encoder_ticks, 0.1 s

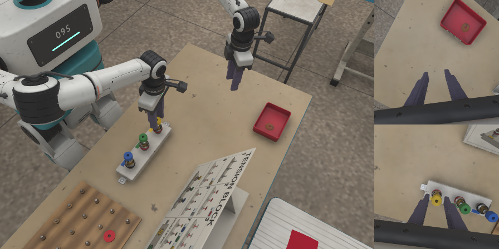R joints 106 -2 -110 86 -72 72 69, 404 69 87, 0 0 -100, 24 -97 0, 40. L joints 107 49 -111 79 103 -84 75, 534 338 130, 0 0 -100, 73 -68 0, 44. Torso joints 380. Base. Camera 801 -361 915, -30 48 -83, 82 58 3
3250,2028,801,3031,1229,2865,2832,40,3267,2601,782,2952,3215,1090,2906,44,380,0,0,2048

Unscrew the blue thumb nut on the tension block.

3263,2031,807,3035,1240,2871,2864,40,3267,2601,782,2952,3215,1090,2906,44,380,0,0,2048
